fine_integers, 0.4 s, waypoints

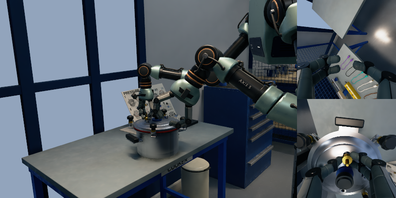R 597 -190 200, 0 0 -100, 79 -62 0, 16, tips 0 -17 145, 12 16 146, -12 15 146. L 438 282 319, 58 0 -81, -81 0 -58, 25, tips 0 22 130, 12 -20 131, -12 -20 130. Base. Camera 322 1064 556, 20 -96 -20, -98 -20 -4
59686,-19009,20045,28227,13725,-37,1599,0,-1725,14523,1152,1632,14623,-1151,1537,14606,43782,28199,31909,-18652,18700,-6005,2483,0,2171,12991,1151,-2042,13052,-1151,-2002,13010,0,0,0

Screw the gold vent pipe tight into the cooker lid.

59869,-18923,20041,31305,2269,-92,114,0,-805,14156,1152,926,14393,-1151,906,14393,43816,28174,31910,-18648,18696,-6009,2483,0,2241,12989,1151,-2051,13044,-1152,-2010,13002,4,1,1
